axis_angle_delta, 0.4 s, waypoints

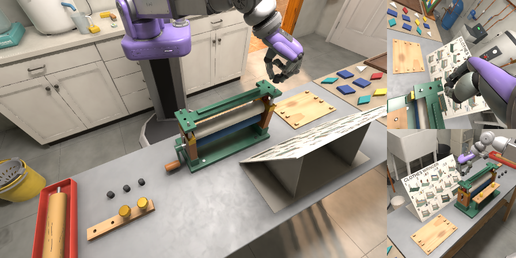R 553 474 285, 0 -1 -100, 37 93 0, 11, tips 15 34 121, 24 59 122, 7 61 123, -8 29 64, -17 31 57. Base. Camera 991 240 586, -65 -4 -76, 2 100 -7

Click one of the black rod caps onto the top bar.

position: -0.5 0.8 -2.0; rotation: 0.99 -0.05 -0.15 0.3; gripper: 0.0; thumb: 0.1 1.4 -0.5; index: -0.1 -0.6 -0.2; middle: -0.1 -1.1 -0.5; ring: 0.0 0.0 -0.1; little: 0.0 0.0 0.1
